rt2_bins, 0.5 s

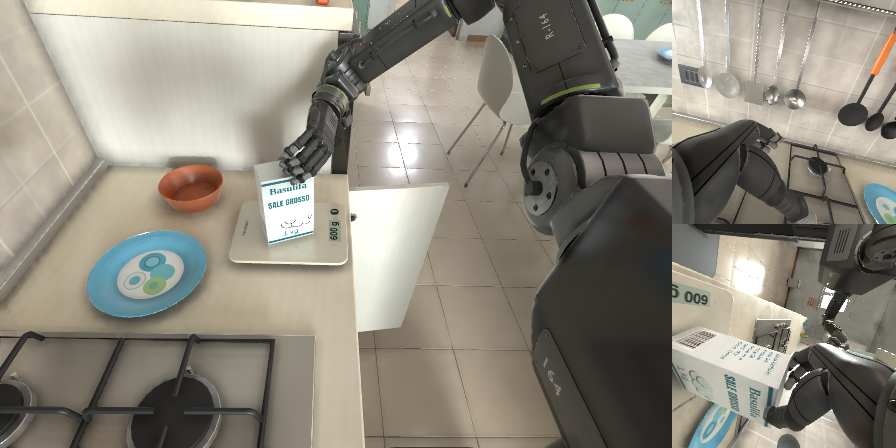R 400 -428 535, 78 31 -54, -37 93 0, 37, tips 14 15 104, 19 71 106, 3 57 103, -10 56 101, -23 60 92. L 513 68 617, 35 -71 -61, -90 -44 0, 81, tips 13 10 103, 18 -89 104, 3 -89 105, -11 -90 102, -24 -88 86. Camera 346 75 883, -5 -72 -69, -100 1 6

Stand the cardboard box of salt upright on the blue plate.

0 128 126 125 132 127 128 128 128 106 134 130 151 132 128 130 128 128 131 128 128 130 128 128 128 128 128 128 128 0 128 128 128 128 128 128 128 128 128 128 128 128 128 128 128
